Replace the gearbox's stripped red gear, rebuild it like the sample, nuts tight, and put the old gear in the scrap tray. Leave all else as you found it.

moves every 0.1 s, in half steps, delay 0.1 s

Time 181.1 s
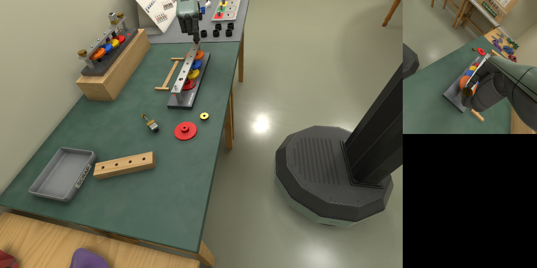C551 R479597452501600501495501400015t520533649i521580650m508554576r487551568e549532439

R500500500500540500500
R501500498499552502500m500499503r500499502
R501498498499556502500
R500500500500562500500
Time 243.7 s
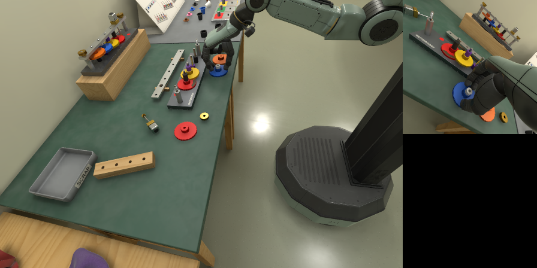C551 R499615425495600501403495523035t519526648i531580650m508580650r486549579e612579398

R497482501t500502500
R497468501t500503500
R497458501t500503500
R500450500t500503500
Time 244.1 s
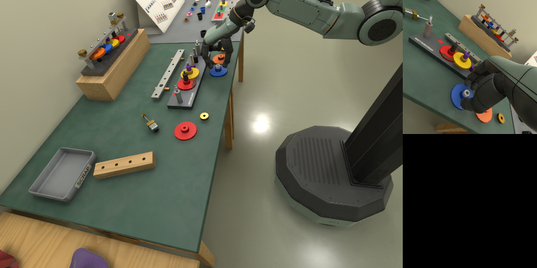C551 R498611425495600501403495523033t519528649i531580650m508580650r486549580e611579398

R500446500t500503500
R498446499
R497448498
R487458494
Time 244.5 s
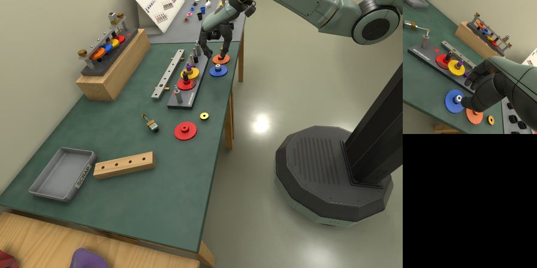C551 R498599425494600501403494523029t520532649i531580650m508580650r486549580e607578399

R473470490
R458486487
R448496485
R447500482
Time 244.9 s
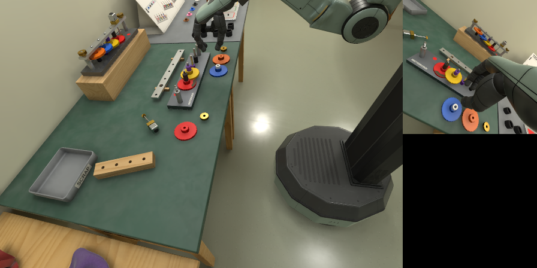C551 R493593423495600501403495523029t520532649i531580650m508580650r486549580e599577401

R447500480
R447500480
R445500481
R452506483
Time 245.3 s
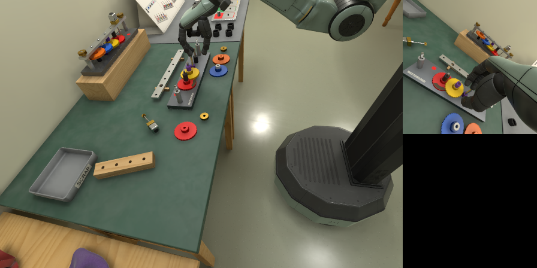C551 R480593419495600501403495523029t520532649i531580650m508580650r486549580e590574401

R462514485
R477528492
R488540497
R499546497
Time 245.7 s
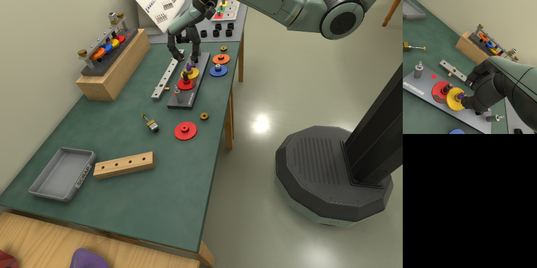C551 R472596416495600501403495523029t520532649i531580650m508580650r486549580e584572400

R505542496
R504532498
R501522498
R500510500
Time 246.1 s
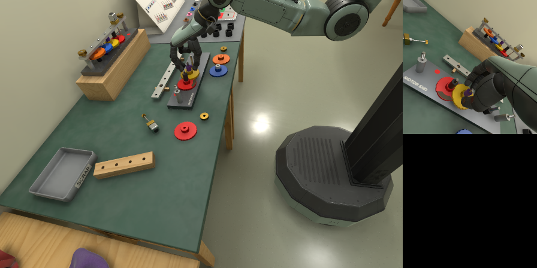C551 R472605415495600501403495523029t520532649i531580650m508580650r486549580e587573400

hold
hold
Rt500501500i500499500m500499500
R501502503
R499506504
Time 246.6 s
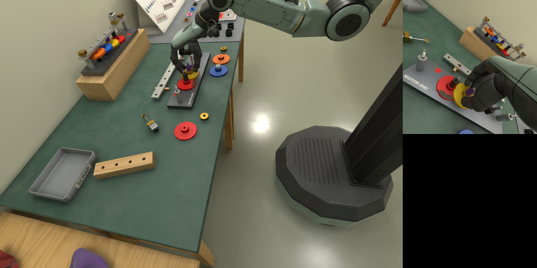C551 R472606415495600501403495523029t520532649i531580650m508580650r486549580e587573400

R499506504
R499504502
R499504502
R499504502
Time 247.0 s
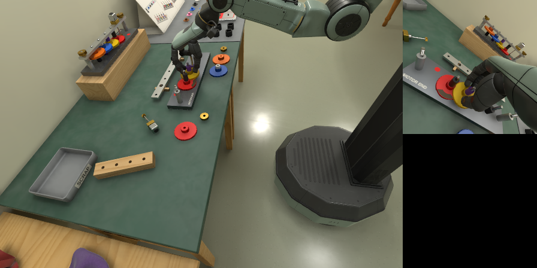C551 R471608416495600501403495523027t520533649i531579650m508579650r486549580e587573400

R499504502
R499506502
R500500500t499500499
hold
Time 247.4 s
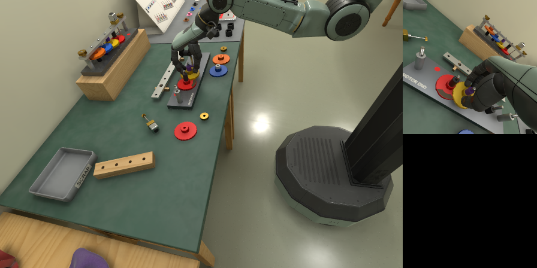C551 R471608416495600501403495523027t520533649i531579650m508579650r486549580e587573400

hold
hold
hold
hold
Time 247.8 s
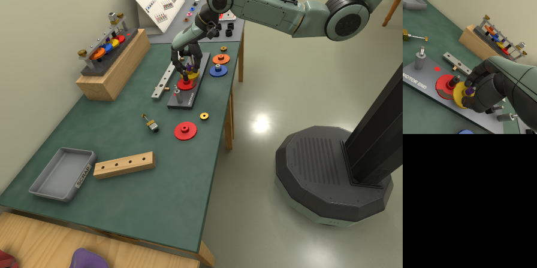C551 R471608416495600501403495523027t519533648i531579650m508579650r486549580e587573400

Rt500499501i500498500m500499500
Rt500503501i500494500m500496500
Rt500504501i500493500m500495500
Rt500506500i500493500m500495500
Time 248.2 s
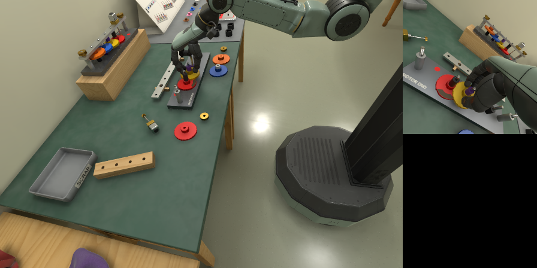C551 R471608416495600501403495523025t519533649i531577650m508578650r486549580e587573400

Rt500507500i500493500m500495500
Rt500502499i500498499m500495500
Rm500495500
Rm500494500
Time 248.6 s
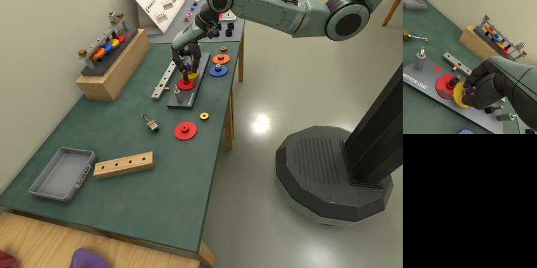C551 R471608416495600501403495523016t519536650i531571651m508572650r486549580e587573400

Rt501507499i499496499m500499499
Rt501511498i499494499m500499498r500500498
Rt501512497r500500496
Rm499497499
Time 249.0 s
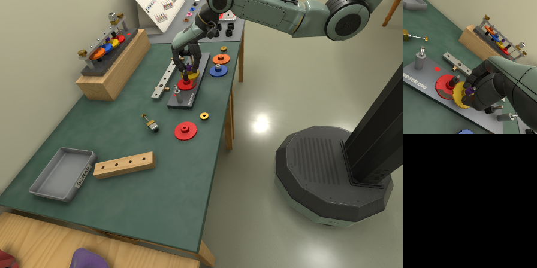C551 R471608416495600501403495523015t519536649i531571650m509570650r486549579e587573400

Rt501510498m499496499r500500496
Ri499494498r500500497
Rm500496498r500500497
R500498500r500501497
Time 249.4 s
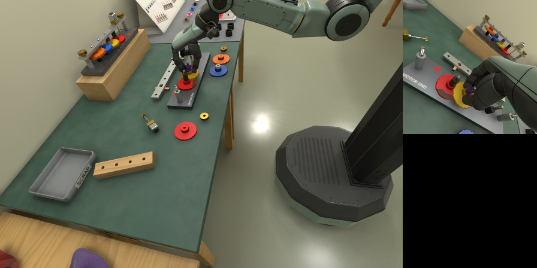C551 R471608416495600501403495523014t519537649i531571651m508570650r486549574e587573400

R500496500t501511497i499494498r500501497
R498494499r500501497
R497492501r500501497
R499490502
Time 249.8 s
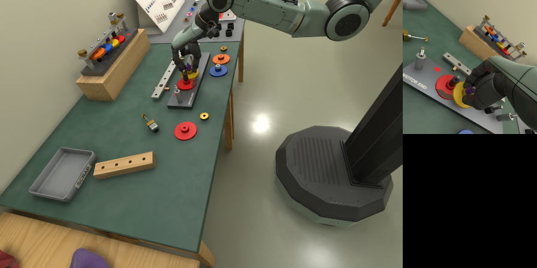C551 R471607416495600501403495523014t519537649i531571650m508570650r486550570e587573400

R502490501t502512497i498493498r500501498
R502490501t502513497m500496498r500501499
R502488501r500501499
R499488502
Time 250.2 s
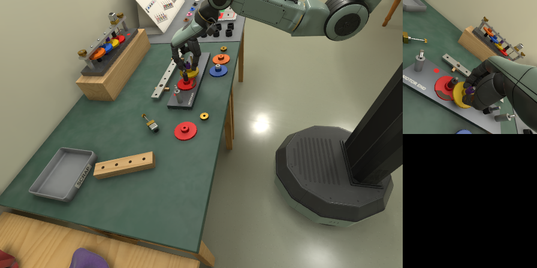C551 R471605416495600501403495523014t519538649i531571651m508570650r486551568e587573400

R497488501
R498486499
R500486500
R499488502
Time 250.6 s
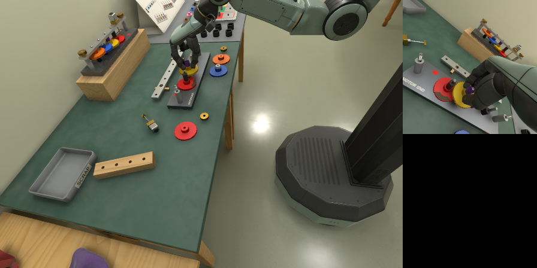C551 R471603416495600501403495523014t519538649i531571651m508570650r486552567e586572400

R499492502
R500492500
R501490498
R501488498
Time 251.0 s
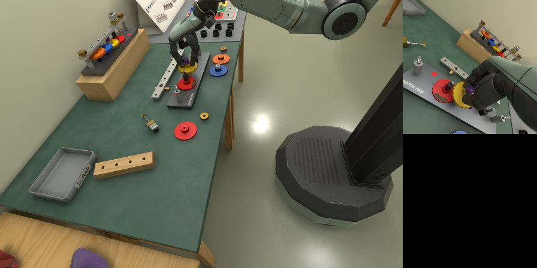C551 R471601416495600501403495523014t519538649i531571651m508570650r486552567e585572400

R500486500
R500486500
R502488501
R500488500
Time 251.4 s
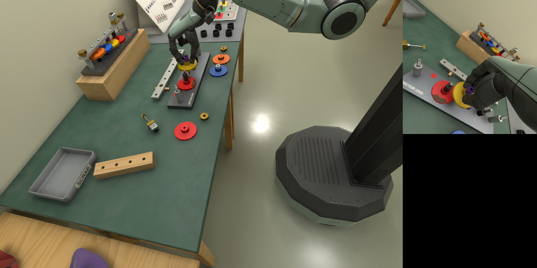C551 R471598416495600501403495523014t519538649i531571651m508570650r486552567e584572401

R500488500
R500490500
R500490500
R498490499
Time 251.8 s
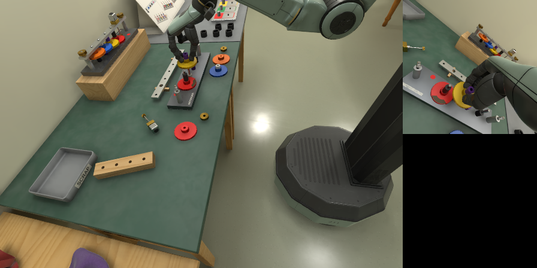C551 R471595416495600501403495523014t519538649i531571651m508570650r486552567e584572401

R498490499
R500492500
R499494502
hold
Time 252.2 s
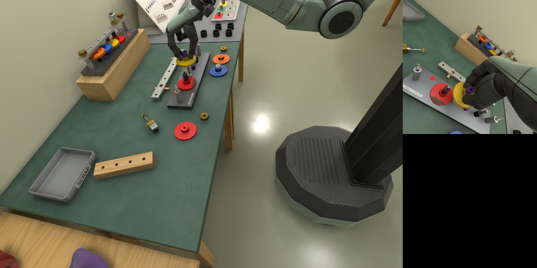C551 R471593416495600501403495523014t519538649i531571651m508570650r486552567e583571401

R500500500
hold
hold
R504498498
R510498495
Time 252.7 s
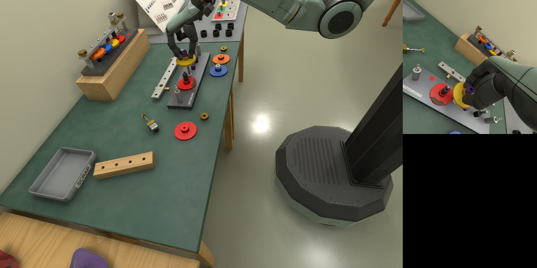C551 R471593416495600501403495523014t519538649i531571651m508570650r486552567e582571401

R518498490
R525498488
R530498486
R534498484
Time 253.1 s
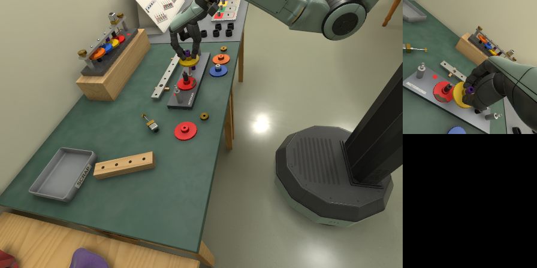C551 R475593414495600501403495523014t519538649i531571651m508570650r486552567e586572400

R534500481
R531502482
R531506482
R531508485
